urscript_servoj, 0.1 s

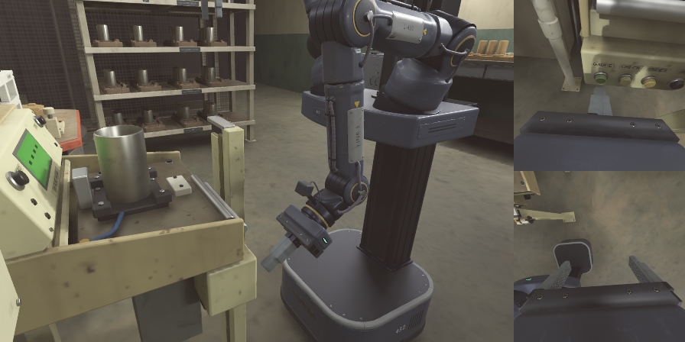R joints 13 6 2 83 -20 88 -11, 400 -385 1149, 0 0 -100, 0 -100 0, 110. L joints 4 83 -26 100 -10 -60 6, 551 266 666, 82 0 -58, 0 -100 0, 0. Torso joints 522. Camera 811 698 1074, -44 -81 -38, -88 47 1
servoj([0.2337, 0.0967, 0.0361, 1.4462, -0.3467, 1.5298, -0.1955]) # right
rq_move(0) # right
servoj([0.0680, 1.4449, -0.4564, 1.7429, -0.1828, -1.0504, 0.1108]) # left
rq_move(255) # left
set_torso([0.522])

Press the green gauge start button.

servoj([0.0713, 1.4284, -0.4608, 1.8278, -0.1881, -1.1200, 0.0985]) # left
rq_move(197) # left
